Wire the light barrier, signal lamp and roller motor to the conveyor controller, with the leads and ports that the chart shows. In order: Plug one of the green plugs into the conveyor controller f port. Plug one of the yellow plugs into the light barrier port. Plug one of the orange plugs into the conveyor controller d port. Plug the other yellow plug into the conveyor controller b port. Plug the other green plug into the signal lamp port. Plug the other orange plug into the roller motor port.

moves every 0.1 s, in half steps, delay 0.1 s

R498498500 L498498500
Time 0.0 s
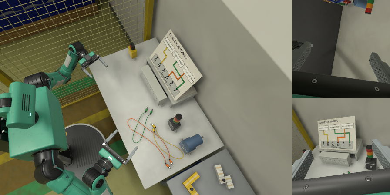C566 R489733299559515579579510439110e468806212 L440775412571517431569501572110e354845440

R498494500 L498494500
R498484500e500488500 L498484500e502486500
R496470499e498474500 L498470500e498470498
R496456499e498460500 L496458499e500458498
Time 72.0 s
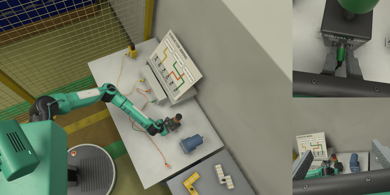C566 R506701228571515569568510428110e472773145 L558854347557577528545500411028e452787382

hold
hold
L499500502
hold
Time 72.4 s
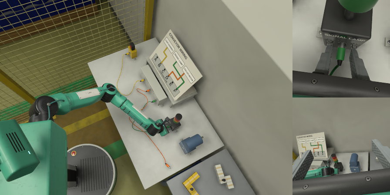C566 R506701228571515569568510428110e472773145 L558854347557577529545500411033e452787382

hold
hold
L485482490500502500500
L472466477500506500500
L465456464500514500500
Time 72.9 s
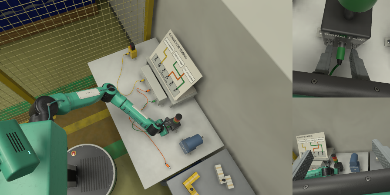C566 R506701228571515569568510428110e472773145 L557853346557577528544500410033e452787382

L464456455500522500500
L470462448500530500500e495482522
L476468441500536500500e500480518
L481476435500538500500e504486511
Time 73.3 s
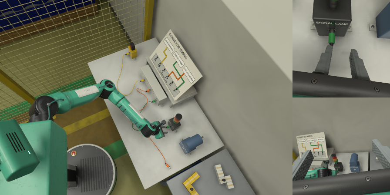C566 R506701228571515569568510428110e472773145 L551845337561577519530500405033e449785388

L485480433500536500500e509490502
L487484427500536500500e512490494
L488488426498538499500e515490491
L493492427498538499500
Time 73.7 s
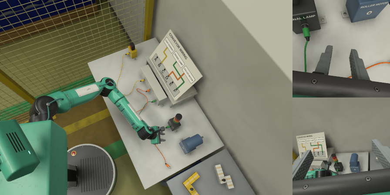C566 R506701228571515569568510428110e472773145 L547840322564577502502500400033e451782389

L495494427500538500500
L498500429500538500500
L499504432500538500500
L501508436500536500500e529484477
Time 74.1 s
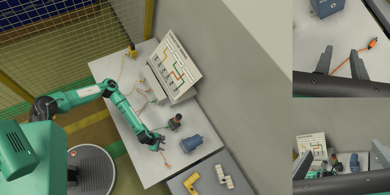C566 R506701228571515569568510428110e472773145 L547840306562577484474500403033e454780386

L500516440500536500500
L502522447498536499500
L502530453497538500500
L505536463500536500500
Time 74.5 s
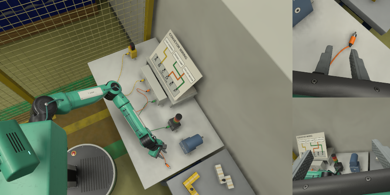C566 R506701228571515569568510428110e472773145 L547843293555577468449500414033e460778381

L504542473500532500500
L502540481500522500500
L502530488500514500500
L498516496
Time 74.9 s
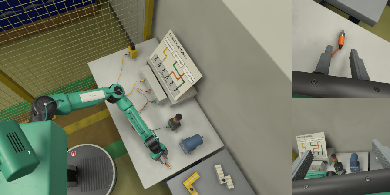C566 R506701228571515569568510428110e472773145 L549852286547577456431500428033e465776375

hold
hold
hold
hold
L505508494
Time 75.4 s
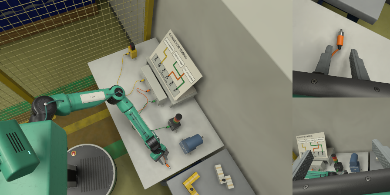C566 R506701228571515569568510428110e472773145 L549854285545577454429500430033e465776374

L513518487500496500500
L520524482
L524526481498496499500e514510455
L520526482
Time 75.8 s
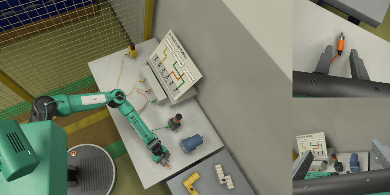C566 R506701228571515569568510428110e472773145 L553859282546577455430500428033e467778368

L513520487500498500500
L506514492
L504508495
hold
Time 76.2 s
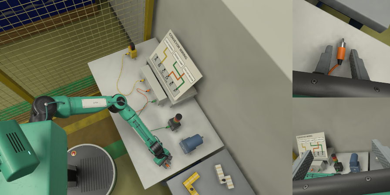C566 R506701227571515569568510428110e472773145 L556863279546577456431500427033e468780361

hold
hold
L496498502500500500468
hold
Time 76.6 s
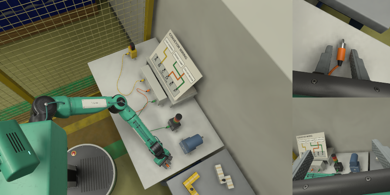C566 R506701228571515569568510428110e472773145 L556864279546577456431500427031e469780360

hold
hold
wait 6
L497480503501498498500
L498462506500494500500
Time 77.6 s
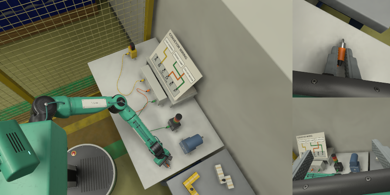C566 R506701228571515569568510428110e472773145 L556864279546577456431500428013e469781360

L498450512500486500500
L499448514500476500500
L504450521498468499500
L504458527498464499500
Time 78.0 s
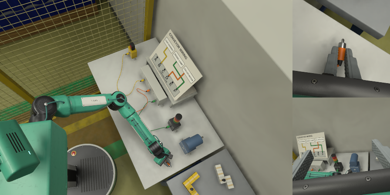C566 R506701228571515569568510428110e472773145 L556855281551577461439500421013e468779365

L504466529500462500500e492508506
L508468532500460500500
L508472535501460498500
L508476538501462498500
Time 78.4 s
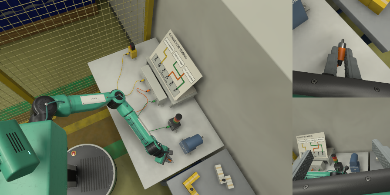C566 R506701228571515569568510428110e472773145 L558847287560577476464500407013e466781368

L508480538500462500500
L511482537500462500500
L511486537500462500500
L511488537500460500500e508502481
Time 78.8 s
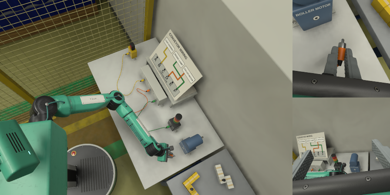C566 R506701228571515569568510428110e472773145 L560843295564577494491500400013e464783367

L512492536501460498500e510500475
L515490533501462498500
L514494530500462500500
L515496525500462500500
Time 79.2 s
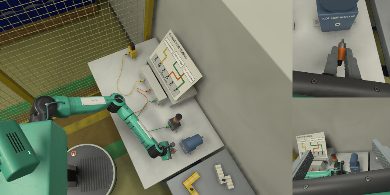C566 R506701228571515569568510428110e472773145 L564841302563576513521500402013e466783362

L515498520500468500500
L511498514501476498500
L507498511
L502498504498496499500
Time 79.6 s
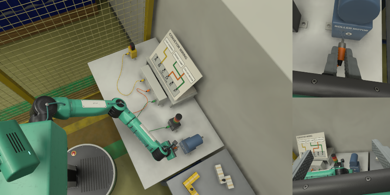C566 R506701227571515569568510428110e472773145 L567841307558576528543500410013e468784355

hold
L496498502500500500500
hold
hold
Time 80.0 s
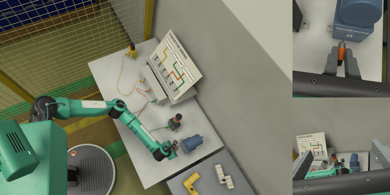C566 R506701228571515569568510428110e472773145 L568841307558576529545500411013e468784354

L505514497
L513534493
L520550488e508504452
L524552489
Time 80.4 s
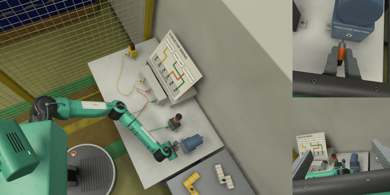C566 R506701228571515569568510428110e472773145 L569845306558576529545500411013e469785351

L525538495
L519522502
L516508508
L514500511
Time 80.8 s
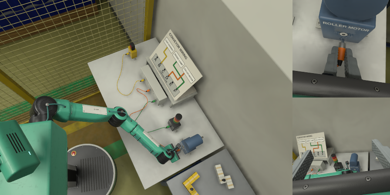C566 R506701227571515569568510428110e472773145 L575854305558576529545500411013e470785342

L514496509
L512498507
L514496509
L514496509
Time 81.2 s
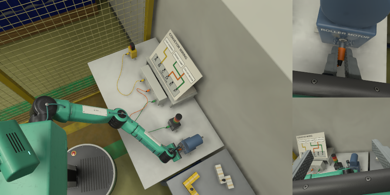C566 R506701227571515569568510428110e472773145 L577855306557577529545500411013e471784339

L514496509
L511496509500502497500
L508496506
hold
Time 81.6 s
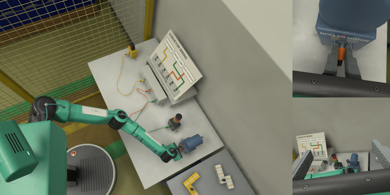C566 R506701227571515569568510428110e472773145 L579855307557577529545500411013e472783338

hold
L500496503
L496496499
hold
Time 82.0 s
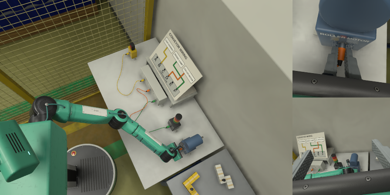C566 R506701227571515569568510428110e472773145 L579855307557577529545500410013e471784338

hold
hold
hold
L496496499500500500519
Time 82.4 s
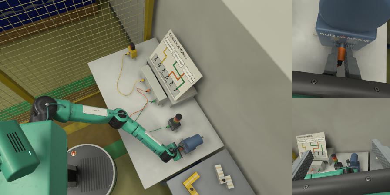C566 R506701228571515569568510428110e472773145 L579855307558576529544500410013e471784339

hold
hold
hold
hold
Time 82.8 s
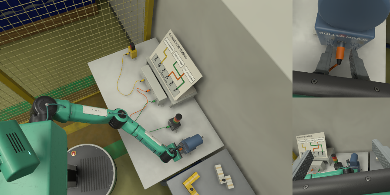C566 R506701227571515569568510428110e472773145 L578854306558576529544500410032e471784339

hold
hold
L482484500
L463470495
L438456496e487506564
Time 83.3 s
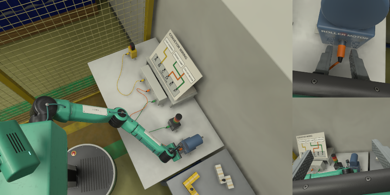C566 R506701227571515569568510428110e472773145 L576852306558576529544500410032e471784341

L420450500e481506574
L407450504e474508577
L401454507e470510571
L404460510e469510563
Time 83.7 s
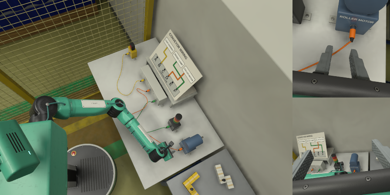C566 R506701228571515569568510428110e472773145 L559842306558576528544500410032e466786357

L413468512e471508551
L431476511e477504538
L452484508e485502524
L473492504
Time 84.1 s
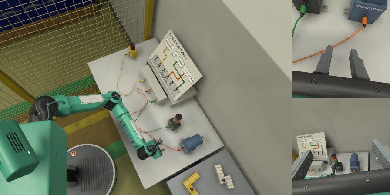C566 R506701228571515569568510428110e472773145 L543836308558576528544500410032e460788369

hold
hold
hold
hold
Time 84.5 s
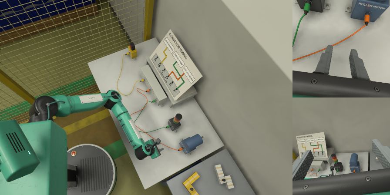C566 R506701227571515569568510428110e472773145 L541836308558576529544500410032e459788370

hold
hold
hold
hold
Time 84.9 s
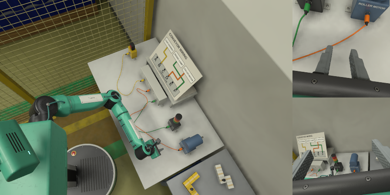C566 R506701228571515569568510428110e472773145 L541836308558576529544500410032e459788370

hold
hold
hold
hold
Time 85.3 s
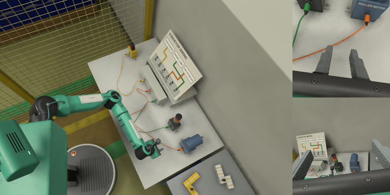C566 R506701228571515569568510428110e472773145 L541836308558576529544500410032e459788370

done
